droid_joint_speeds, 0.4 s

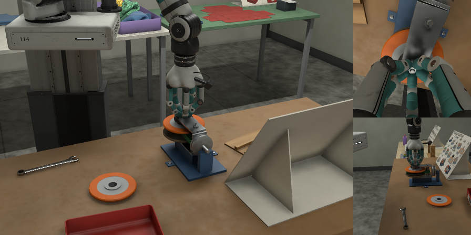R joints -58 39 107 0 34 162, 333 438 130, 0 0 -100, -25 -97 0, 13, tips 0 -14 146, 14 -4 146, 9 12 146, -9 12 146, -13 -4 147. Torso joints 861. Camera 1439 381 664, -89 3 -45, 3 100 1

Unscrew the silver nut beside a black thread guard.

[0.00, -0.01, 0.00, 0.00, 0.01, 0.00, 1.00, 0.000, 0.005, -0.003, -0.008, 0.004, -0.003, -0.008, -0.007, -0.003, 0.003, -0.007, -0.003, 0.008, 0.004, -0.003, 0.000]
